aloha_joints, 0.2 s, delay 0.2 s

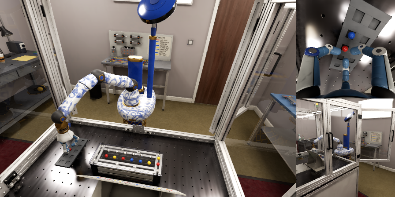R joints 38 55 11 67 -11 58 -102, 562 -311 887, 0 0 -100, 24 97 0, 27, tips 0 -22 133, 19 11 133, -18 11 133. Torso joints 554. Base. Camera 1169 209 1682, -85 -5 -52, -9 100 5
[0.655, 0.962, 0.188, 1.174, -0.185, 1.018, -1.779, 0.19, 0.000, -0.022, 0.133, 0.019, 0.011, 0.133, -0.018, 0.011, 0.133, 0.554, 0.000, 0.000, 0.000]

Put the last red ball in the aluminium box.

[0.653, 0.992, 0.185, 1.174, -0.189, 0.990, -1.777, 0.19, 0.000, -0.022, 0.132, 0.019, 0.010, 0.133, -0.018, 0.011, 0.133, 0.554, 0.000, 0.000, 0.000]
